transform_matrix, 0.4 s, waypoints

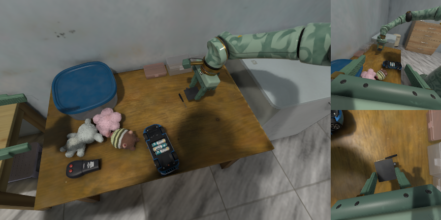R 700 -231 74, 6 23 -97, 100 6 7, 50. L 550 236 295, 19 -95 -24, -98 -17 -9, 110. Camera 316 -16 609, 51 -13 -85, -24 -97 0
right matrix: -0.070 0.996 0.057 0.700 0.972 0.055 0.229 -0.231 0.225 0.071 -0.972 0.074; gripper: 0.050
left matrix: -0.049 -0.981 0.190 0.550 -0.256 -0.171 -0.952 0.236 0.966 -0.095 -0.242 0.295; gripper: 0.110

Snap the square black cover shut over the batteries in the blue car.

right matrix: -0.144 0.980 0.139 0.585 0.976 0.118 0.183 -0.123 0.163 0.162 -0.973 0.089; gripper: 0.045
left matrix: -0.048 -0.981 0.190 0.550 -0.256 -0.171 -0.951 0.236 0.965 -0.094 -0.243 0.294
